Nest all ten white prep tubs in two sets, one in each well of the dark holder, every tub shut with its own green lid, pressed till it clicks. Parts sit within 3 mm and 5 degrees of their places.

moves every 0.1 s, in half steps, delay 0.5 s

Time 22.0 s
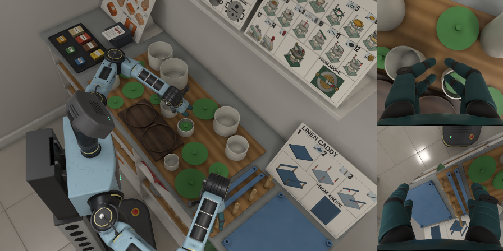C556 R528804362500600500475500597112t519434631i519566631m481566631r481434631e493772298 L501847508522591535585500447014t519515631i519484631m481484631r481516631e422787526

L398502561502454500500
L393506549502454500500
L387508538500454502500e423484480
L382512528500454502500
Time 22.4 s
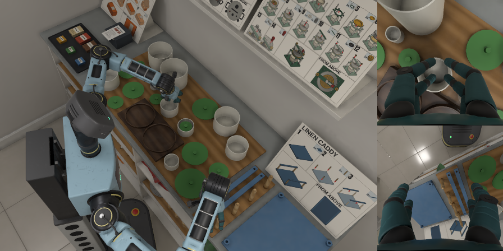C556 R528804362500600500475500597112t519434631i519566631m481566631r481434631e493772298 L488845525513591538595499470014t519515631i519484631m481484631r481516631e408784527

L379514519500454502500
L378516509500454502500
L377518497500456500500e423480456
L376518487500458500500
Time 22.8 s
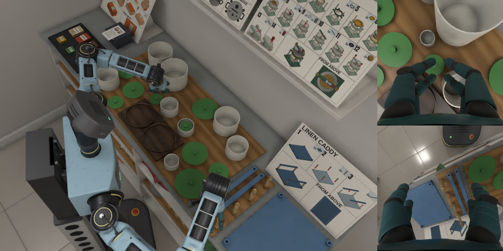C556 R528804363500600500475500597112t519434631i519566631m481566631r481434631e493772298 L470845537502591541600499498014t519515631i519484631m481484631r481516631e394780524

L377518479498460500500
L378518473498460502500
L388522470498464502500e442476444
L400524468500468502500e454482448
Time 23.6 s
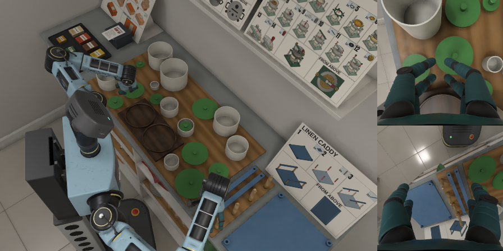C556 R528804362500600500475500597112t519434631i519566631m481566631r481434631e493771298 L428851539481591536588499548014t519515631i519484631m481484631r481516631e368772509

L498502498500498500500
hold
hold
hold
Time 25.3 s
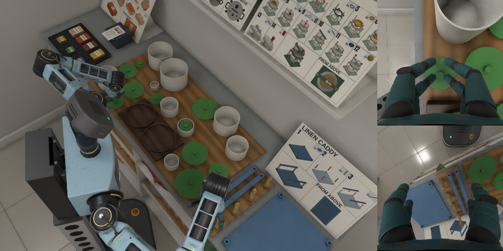C556 R528804362500600500475500597112t519434631i519566631m481566631r481434631e493771298 L412858533475591532578500562014t519515631i519484631m481484631r481516631e361770502

hold
Lt500494500i500505500m500505500r500496500
hold
Lt500494500i500505500
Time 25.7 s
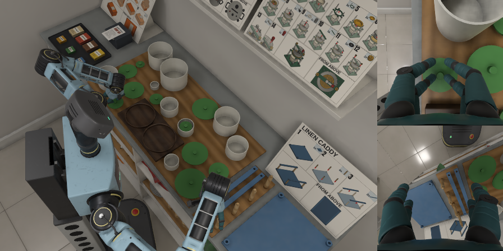C556 R528804363500600500475500597112t519434631i519566631m481566631r481434631e493771298 L412861533475591532578500562014t519515631i519484631m481484631r481516631e363770504

Lt500494500i500505500m500505500r500496501
Lt500494500i500505500m500500499r500501500
Li500505500m500499500r500501500
Lt500499499i500501499m500502499r500498499
Lt500494497i500508496m500510497r500489497
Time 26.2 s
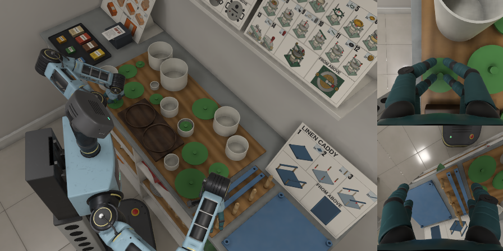C556 R528804362500600500475500597112t519434631i519566631m481566631r481434631e493771298 L412862533475591532578500562007t519511631i519487631m481487631r481513631e363770504

hold
Lm500509497r500491497
Lt500494497i500509496m500508497r500492497
Lt500493497i500511495m500509496r500490496
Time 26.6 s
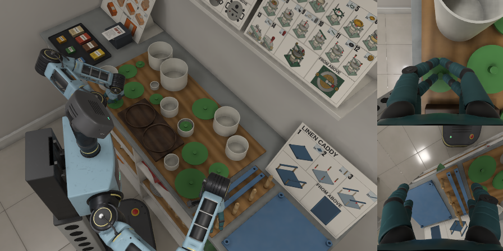C556 R528804362500600500475500597112t519434631i519566631m481566631r481434631e493771298 L412862533475591532578500562000t519505632i519492632m481488631r481513631e363770504

L498498500t500493496i500512494m500511495r500489495
L502486502500502500500t500492496i500513494m500512494r500488494
L511470505500504500500t500491495i500514493m500513493r500487493
L537458512500512500500i500515492m500514493r500485493
L567454521500520500500t500490495i500516492m500516492r500484492e521514526
L593456528500530500500t500489495i500518491m500517492r500483492e541522544
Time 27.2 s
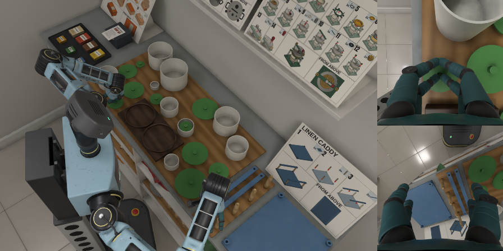C556 R528804362500600500475500597112t519434631i519566631m481566631r481434631e493771298 L412861533475591532578500562000t519504631i519492631m481492630r481509631e363770504

L608460531500536500500t500488494i500519490m500518491r500482491e550528551
L615464526500538500500t500488493i500520489m500519490r500481490
L618466518502540500500t500487493i500521489m500520489r500480489
L620466510502542498500t500486492i500522488m500521488r500479488
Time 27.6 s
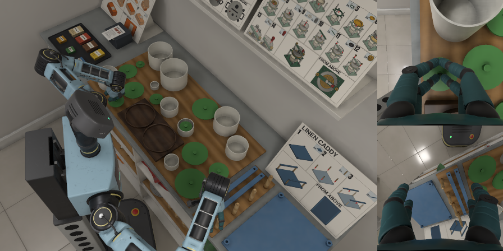C556 R528804362500600500475500597112t519434631i519566631m481566631r481434631e493771298 L415857534476591532580500560000t519504630i519493630m481492630r481509630e363770504

L621464501502544498500i500523487m500522487r500477487
L620466491500544498500t500485491i500524486m500524486r500476486
L619468482500546498500t500484491i500525485m500525485r500475485
L615476470500546498500t500483490i500526484m500526484r500474484
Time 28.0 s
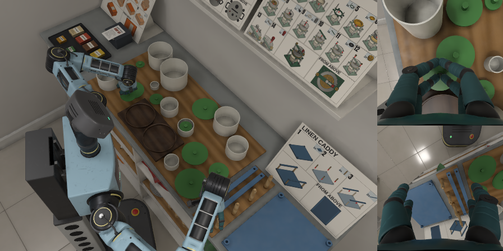C556 R528804363500600500475500597112t519434631i519566631m481566631r481434631e493771298 L433850539482592536590501544000t519504630i519493630m481492630r481509630e371774512

L610482460502546498500i500527483m500527483r500473483
L605490449502546498500t500482489i500528482m500528482r500472482
L602496437502548498500i500529481m500529481r500471481
L597500425500548498500t500481488i500530480m500530480r500470480
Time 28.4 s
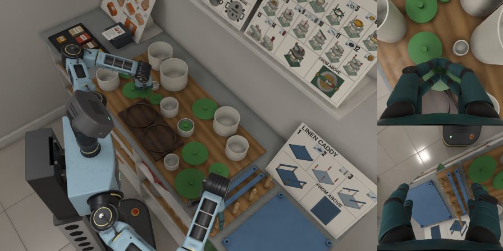C556 R528804363500600500475500597112t519434631i519566631m481566631r481434631e493771298 L454845541492591540598500519000t519503630i519493630m481492630r481509630e384777520

L592504418500546500500t500480488i500531479m500531479r500469479
L583504409500544500500t500480487i500532478m500532478r500468478
L576504402500544498500t500479486i500532477m500532477r500467477e584514497
L570506396500542498500t500478486i500533476m500533476r500467476
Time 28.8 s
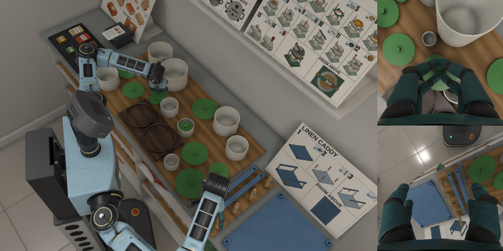C556 R528804363500600500475500597112t519434631i519566631m481566631r481434631e493771298 L475841535503591540600500492000t519503630i519493630m481492630r481509630e398780525

L565506393500540498500t500478485i500534475m500534475r500466475
L555512396500538498500t500477485i500535474m500535474r500465474
L546516405500532498500t500477484i500536472m500536473r500464473
L531522428498524498500m500536472
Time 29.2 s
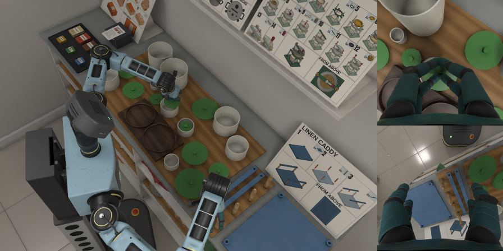C556 R528804363500600500475500597112t519434631i519566631m481566631r481434631e493771298 L492842521514591538593501464000t519503630i519493630m481492630r481509630e413784527

L517524456498514500500
L506518479
hold
hold
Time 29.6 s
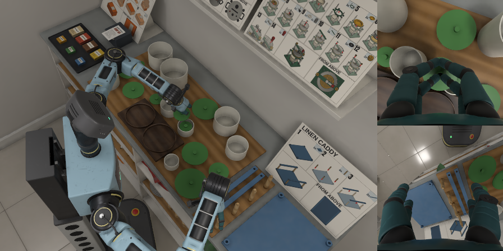C556 R528804362500600500475500597112t519434631i519566631m481566631r481434631e493771298 L504843503523591534582501443000t519503630i519493630m481492630r481509630e427787525

hold
hold
L498502500
L498506502
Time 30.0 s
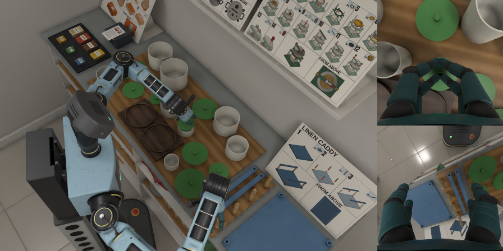C556 R528804362500600500475500597112t519434631i519566631m481566631r481434631e493771298 L509847493526591531575500434000t519503629i519493630m481492630r481509630e434789523

L498512502
L498514502
L498516500
L498514500
L498512500
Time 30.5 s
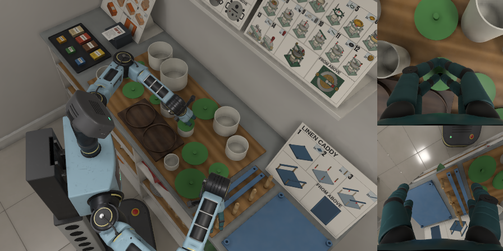C556 R528804362500600500475500597112t519434631i519566631m481566631r481434631e493771298 L509848493527591530575500434000t519503629i519493630m481492630r481509630e434790523

L498516500
hold
hold
hold
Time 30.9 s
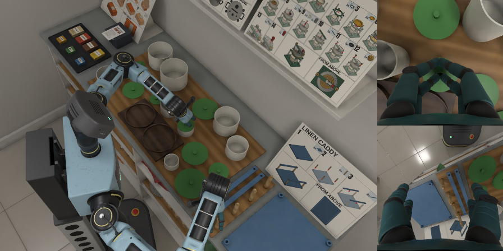C556 R528804362500600500475500597112t519434631i519566631m481566631r481434631e493771298 L509850493527591530575500434000t519503629i519493630m481492630r481509630e434790523

L500506502
L500498500
L500486500502502500500
L506472497502504498500
L523452488502508498500
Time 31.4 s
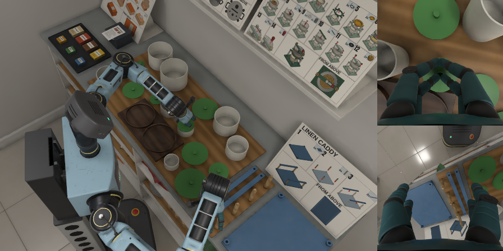C556 R528804362500600500475500597112t519434631i519566631m481566631r481434631e493771298 L508850493527591530575500434000t519503629i519493630m481492630r481509630e434791523

L542440478500514498500
L567440465500522500500e558478480
L588444457500528500500e571482470
L599450451500532500500e577484464
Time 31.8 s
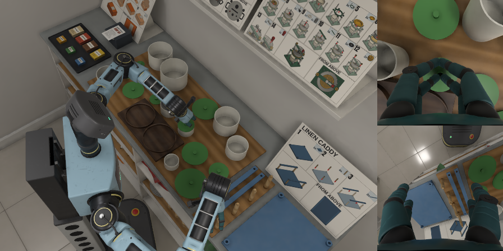C556 R528804362500600500475500597112t519434631i519566631m481566631r481434631e493772298 L509850493527591530575500433000t519503629i519493630m481492630r481509630e434791523

L601452449500534498500
L601456447500534498500
L601458447500534498500
L603464447500534498500
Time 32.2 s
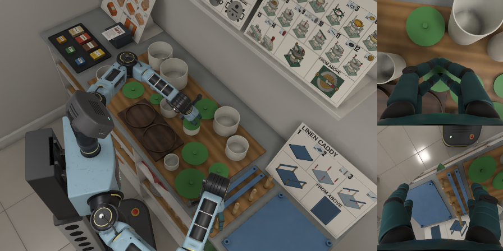C556 R528804362500600500475500597112t519434631i519566631m481566631r481434631e493771298 L517840489530591528568500427000t519503629i519493630m481492630r481509630e439788521

L605474445500536498500
L607486445500536498500
L605496445500536496500
L597506450500534496500
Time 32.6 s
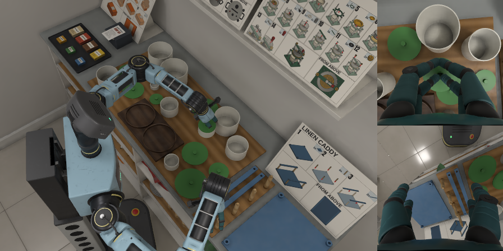C556 R528804362500600500475500597112t519434631i519566631m481566631r481434631e493772298 L536833480534592521552500415000t519503629i519493630m481492630r481509630e453786514

L584510457500530496500
L563510469500522496500
L540508480502514496500
L519504490502508496500
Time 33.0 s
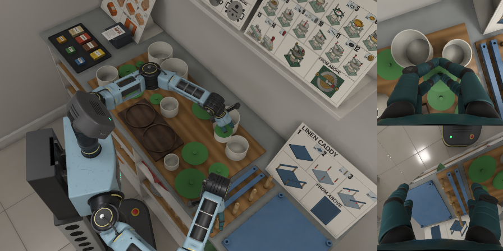C556 R528804362500600500475500597112t519434631i519566631m481566631r481434631e493772298 L555829471537592513533500406000t519503629i519493630m481492630r481509630e466784502

hold
hold
hold
hold
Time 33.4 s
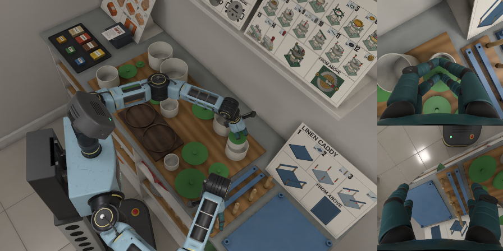C556 R528804362500600500475500597112t519434631i519566631m481566631r481434631e493772298 L569830463539592507517500401000t519503629i519493630m481492630r481509630e475784488

hold
hold
L496498502
hold
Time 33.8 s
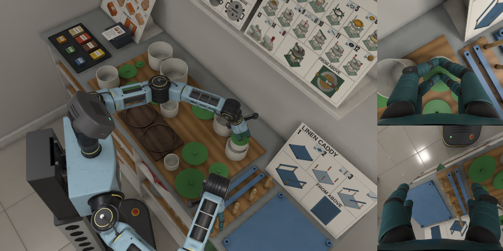C556 R528804362500600500475500597112t519434631i519566631m481566631r481434631e493772298 L571831462541591506515500401000t519503629i519493630m481492630r481509630e476784485

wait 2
L494508503
L494522503
L494546503
L496562502
L496570500
L496564500
L496548500
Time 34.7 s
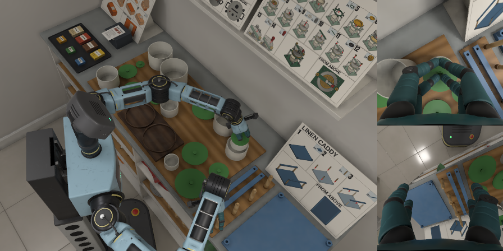C556 R528804362500600500475500597112t519434631i519566631m481566631r481434631e493772298 L571831462541591506515500401000t519503629i519493630m481492630r481509630e476784485

L496532500500500500500
L496516500
hold
hold
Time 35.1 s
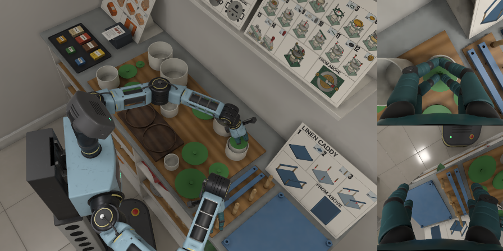C556 R528804362500600500475500597112t519434631i519566631m481566631r481434631e493772298 L571841463541591506515500401000t519503629i519493630m481492630r481509630e476789485

hold
L498500500
L498502500
L498504500
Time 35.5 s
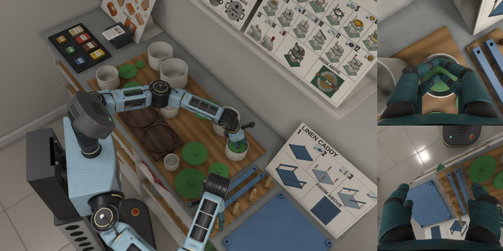C556 R528804362500600500475500597112t519434631i519566631m481566631r481434631e493772298 L571848463540591506515500401000t519503629i519493630m481492630r481509630e476792484

L498506500i500535473m500535473
Lt500485490i500527482m500527482r500472482
Lt500500498i500508495m500509495r500491495
Lt500511501i500493500m500494500r500505500
Lt500511502i500491501m500492501r500508501
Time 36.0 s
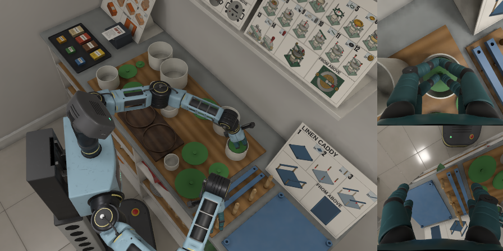C556 R528804362500600500475500597112t519434631i519566631m481566631r481434631e493772298 L571849463540591506515500401000t519503629i519493630m481492630r481509630e476792484

Lm500491501r500509501
Lm500494501r500506501
Lm500498500r500502500
Lt500501500
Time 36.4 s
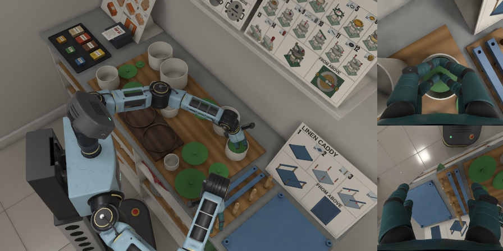C556 R528804362500600500475500597112t519434631i519566631m481566631r481434631e493772298 L571849463540591506515500401000t519505629i519494630m481492630r481509630e476792484

Lm500501500r500499500
hold
hold
L492484505
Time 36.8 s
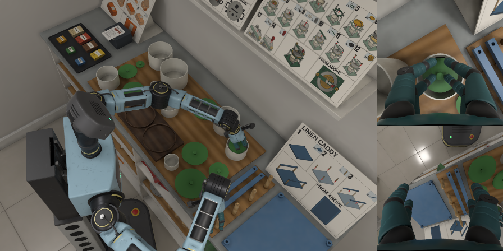C556 R528804362500600500475500597112t519434631i519566631m481566631r481434631e493772298 L571850462540591506515500401014t519515631i519485631m481484631r481516631e476792483

L483470512
L463458530
L439458551
L419464569498498500500
L408470580
L402476585498498502500
L400482585
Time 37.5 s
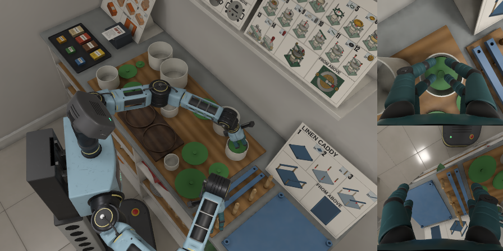C556 R528804362500600500475500597112t519434631i519566631m481566631r481434631e493772298 L570847463541591506515500401014t519516631i519485631m481484631r481516631e475792485

L400490585
L400494585500498502500
L400496585
L400498585500498502500
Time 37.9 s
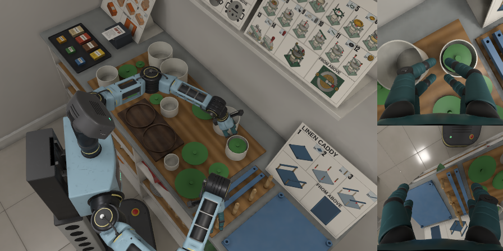C556 R528804362500600500475500597112t519434631i519566631m481566631r481434631e493772298 L556840475541591506516500401014t519516631i519485631m481484631r481516631e466789502

L400498585
L400498585498498504500
L398498585
L400500585500498502500
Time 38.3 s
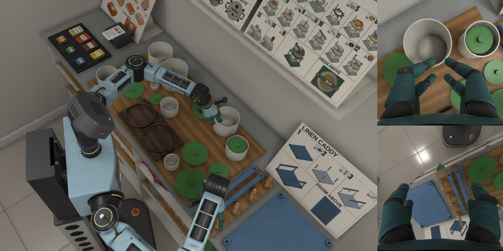C556 R528804362500600500475500597112t519434631i519566631m481566631r481434631e493772298 L539838490541591507516500401014t519516631i519485631m481484631r481516631e449788516

L400500585500498502500
L400500585
L400500585500498502500
L400500585
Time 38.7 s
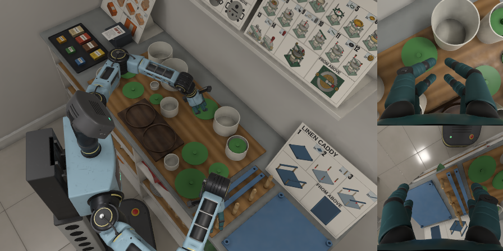C556 R528804362500600500475500597112t519434631i519566631m481566631r481434631e493772298 L522838505541591507517500401014t519516631i519485631m481484631r481516631e430787524

L400502585500496500500
L400500585
L400502583
L400502583500498502500e429486471
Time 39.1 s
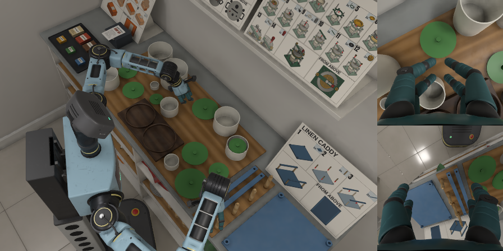C556 R528804362500600500475500597112t519434631i519566631m481566631r481434631e493772298 L505838519540591507518500402014t519516631i519485631m481484631r481516631e410783527

L402504583e437492470
L402506583
L402514583500498502500
L404520580
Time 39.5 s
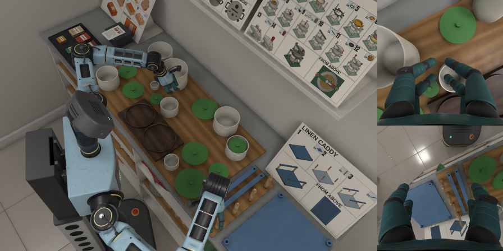C556 R528804363500600500475500597112t519434631i519566631m481566631r481434631e493772298 L488838534541591508520500402014t519516631i519485631m481484631r481516631e392779523

L404526580
L404530580500498500500e478506486
L406530580e483514490
L406532580502496500500
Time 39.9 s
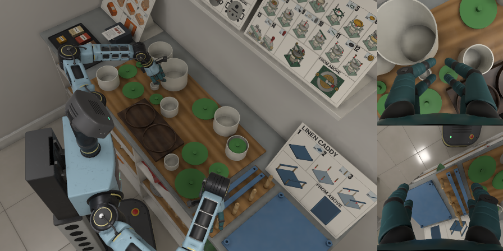C556 R528804363500600500475500597112t519434631i519566631m481566631r481434631e493771298 L471839549540591508520500402014t519516631i519485631m481484631r481516631e380777518

L406532578
L406534578
L411534574
L420536565
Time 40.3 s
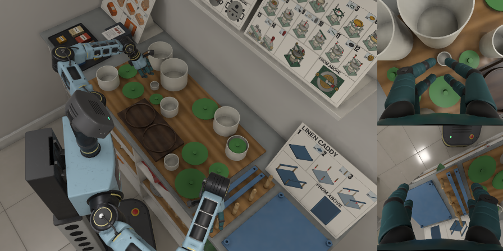C556 R528804363500600500475500597112t519434631i519566631m481566631r481434631e493771298 L455844564540591508521499402014t519516631i519485631m481484631r481516631e374776514

L443534548502498502500
L463528530
L483516512
L492506503
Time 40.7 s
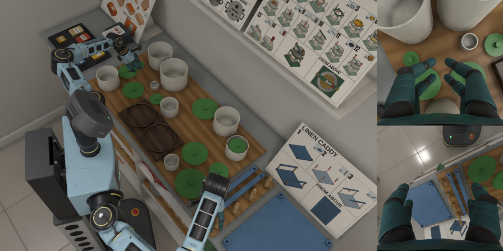C556 R528804363500600500475500597112t519434631i519566631m481566631r481434631e493771298 L438850578540591509522499403014t519516631i519485631m481484631r481516631e372779513

hold
hold
hold
hold
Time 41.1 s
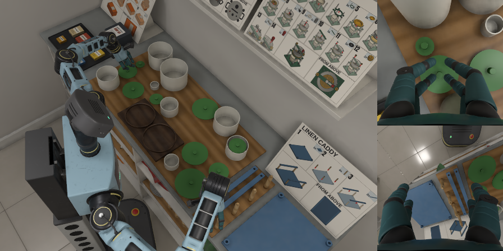C556 R528804363500600500475500597112t519434631i519566631m481566631r481434631e493771298 L429856586540591509523500403014t519516631i519485631m481484631r481516631e375781516

hold
L502498496
L501498494
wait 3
L500506498
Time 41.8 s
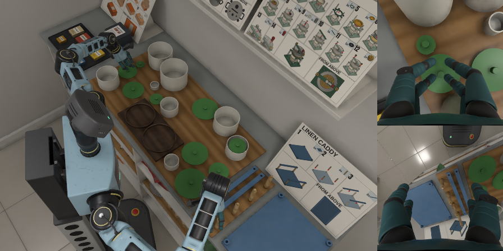C556 R528804363500600500475500597112t519434631i519566631m481566631r481434631e493771298 L428857586539591510523500403014t519516631i519485631m481484631r481516631e376781516

L500514498
L500520498
L498520498
L498514498
L500510498
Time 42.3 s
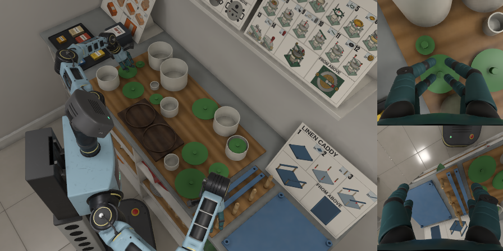C556 R528804363500600500475500597112t519434631i519566631m481566631r481434631e493771298 L429857586539591510523500403014t519516631i519485631m481484631r481516631e375781516

hold
hold
L498498498
Lt500495500i500504500m500505500r500495500
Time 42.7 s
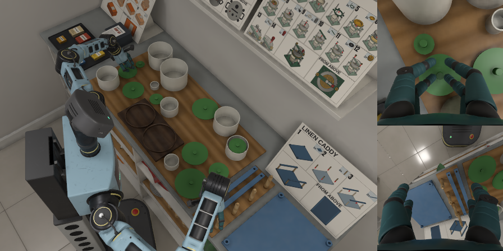C556 R528804363500600500475500597112t519434631i519566631m481566631r481434631e493771298 L429860586539591510523500403014t519516631i519485631m481484631r481516631e376782516

hold
Lt500495500i500504500m500505500
Lt500494500i500504500m500505500r500495500
Lt500495500i500504500m500500499r500501500
Lt500494500i500504501m500499500r500501500
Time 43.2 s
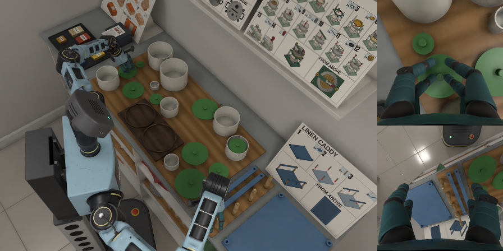C556 R528804363500600500475500597112t519434631i519566631m481566631r481434631e493771298 L429862586539591510523500403014t519516631i519485631m481484631r481516631e377782517

Li500504500
Lt500499499i500501499m500502499r500498499
Lt500495497i500508496m500510497r500490497
hold
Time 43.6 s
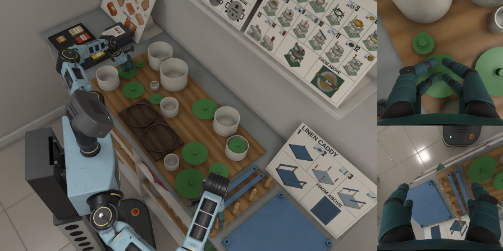C556 R528804363500600500475500597112t519434631i519566631m481566631r481434631e493771298 L429862586539591510523500403004t519510631i519489631m481488632r481512631e377782516

Lt500494498i500509497m500509497r500491497
Lt500494498i500509496m500508497r500492497
L500498498t500493497i500511495m500509496r500491496
L502484496t500492496i500512494m500510495r500489495e494500497
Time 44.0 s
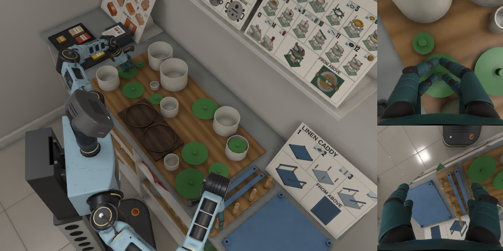C556 R528804363500600500475500597112t519434631i519566631m481566631r481434631e493771298 L429862586539591510523500403000t519506631i519492631m481488631r481512631e377782517

L509466489i500513493m500512494r500488494e485498492
L529446471t500491496i500514493m500513494r500487494
L551432452t500490495i500515492m500514493r500486493
L570428434i500516491m500515492r500485492
L581432427498502498500t500489494i500517491m500516492r500483492
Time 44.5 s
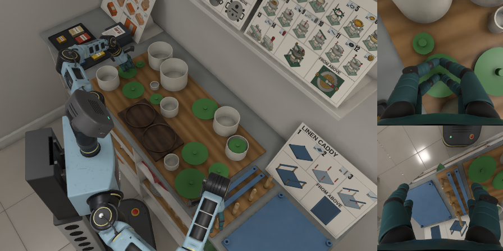C556 R528804363500600500475500597112t519434631i519566631m481566631r481434631e493771298 L429861586539591510523500403000t519504631i519493631m481491630r481508630e377782516

L586436423t500488494i500519490m500518491r500482491
L586436423498504498500t500487493i500520489m500519490r500481490
L586436421m500520489r500480489e506488503
L588438420t500486492i500522488m500521488r500479488e513494509
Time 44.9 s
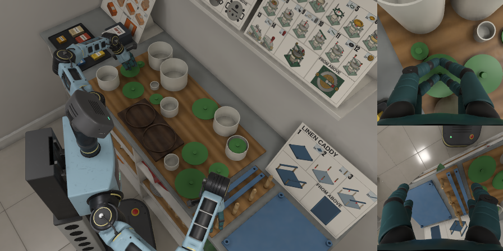C556 R528804363500600500475500597112t519434631i519566631m481566631r481434631e493772298 L435852581539591510523501403000t519504631i519493630m481492630r481508630e374780514

L590442420t500485491i500523486m500522487r500478487e520500514
L592450418500502500500i500524485m500523486r500477486e526504519
L594464416t500484491i500525485m500524486r500475485
L595478414t500483490i500526483m500525484r500474484
